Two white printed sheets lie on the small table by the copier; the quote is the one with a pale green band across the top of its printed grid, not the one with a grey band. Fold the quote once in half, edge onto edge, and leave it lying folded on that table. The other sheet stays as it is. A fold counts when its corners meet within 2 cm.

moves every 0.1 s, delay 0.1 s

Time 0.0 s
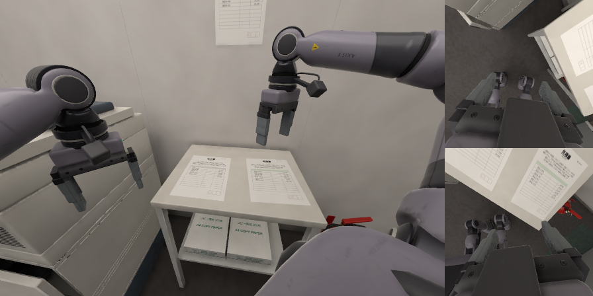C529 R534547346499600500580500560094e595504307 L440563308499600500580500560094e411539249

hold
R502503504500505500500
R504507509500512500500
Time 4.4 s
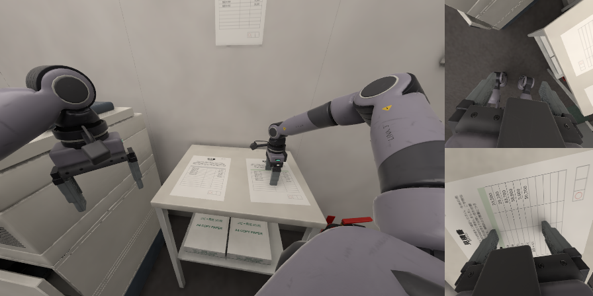C529 R551609380500600500493500400094e581517325 L440563308499600501580500560094e411539249

R501502500500500500490
R501502500500500500490
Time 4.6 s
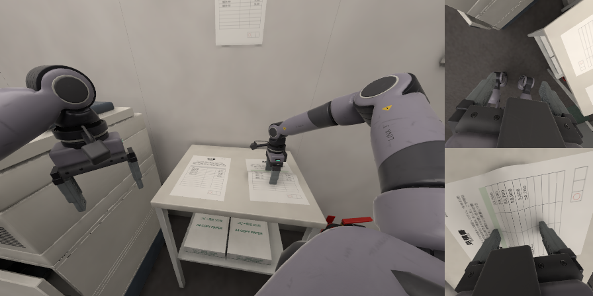C529 R551609379500600500493500400084e581517325 L440563308499600501580500560094e411539249

R501502500500500500493
hold
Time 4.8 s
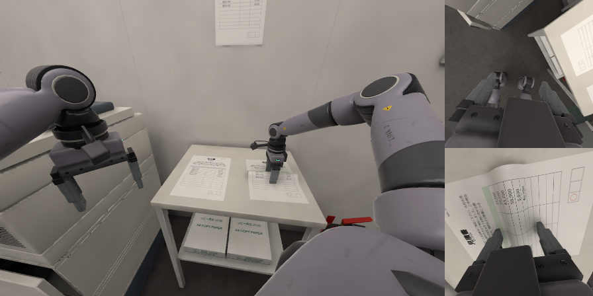C529 R551609380499600500493500400074e581517325 L440563308499600501580500560094e411539249

hold
hold
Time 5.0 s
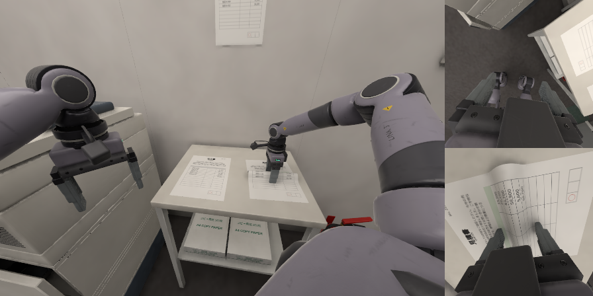C529 R551609380499600500493500400068e581517325 L440563308499600501580500560094e411539249

R501502499500500499490
R501501499500500499490
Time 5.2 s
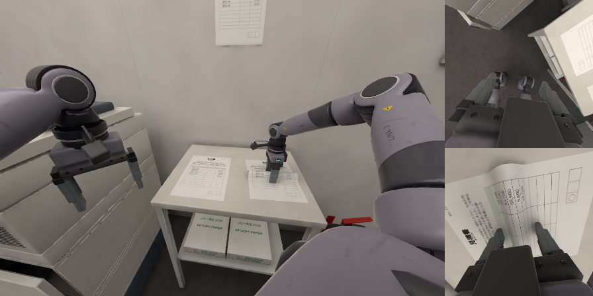C529 R551609380499600500493500400058e581517325 L440563308499600501580500560094e411539249

R500501500500500500490
R500501500500500500490
R500501500500500500490
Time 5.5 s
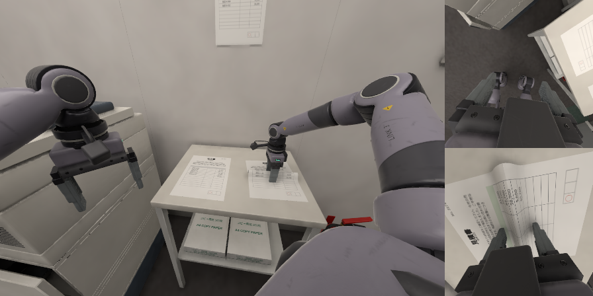C529 R551609379500600500493500400058e581517325 L440563308499600501580500560094e411539249

hold
hold
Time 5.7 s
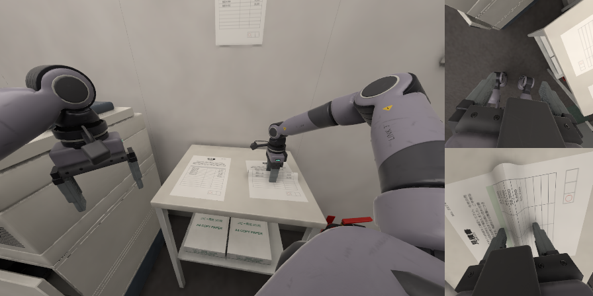C529 R551609379500600500493500400049e581517325 L440563308499600501580500560094e411539249

R500501500500500500490
R500501500500500500490
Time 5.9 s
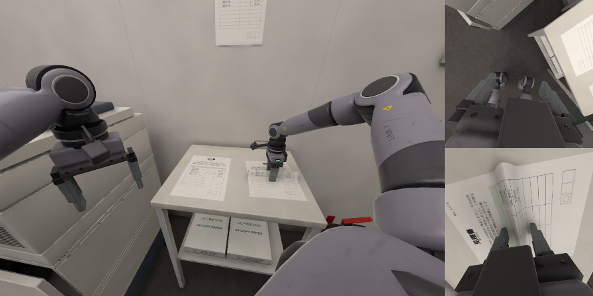C529 R551609379500600500493500400048e581517325 L440563308499600501580500560094e411539249

R500501500500500500490
hold
hold
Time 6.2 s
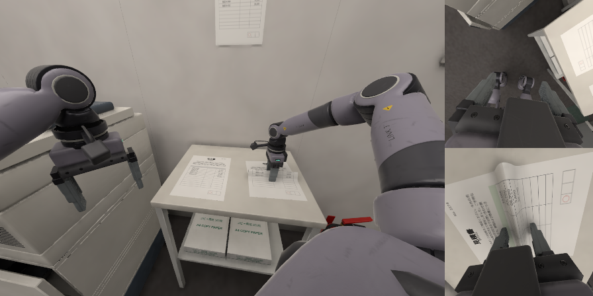C529 R551609379500600500493500400045e581517325 L440563308499600501580500560094e411539249

R501501500500500500496
hold
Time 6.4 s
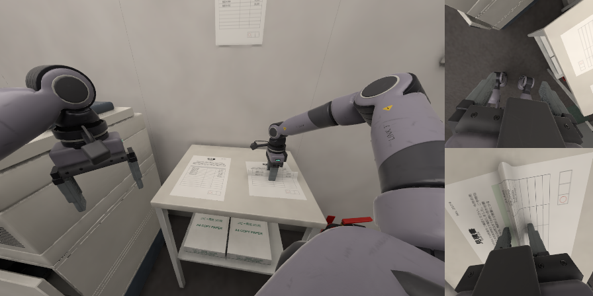C529 R551609379500600500493500400033e581517325 L440563308499600501580500560094e411539249

hold
R500501500500500499490
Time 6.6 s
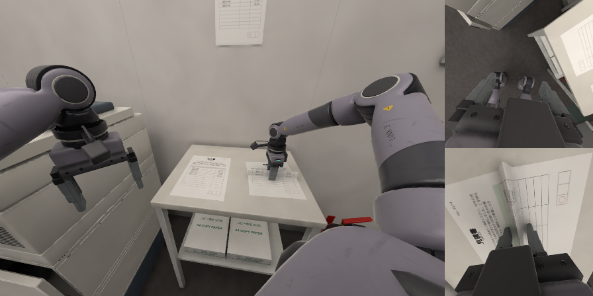C529 R552609379499600500493500400033e581517325 L440563308499600501580500560094e411539249

R500499500500500499490
R500497500500500500490
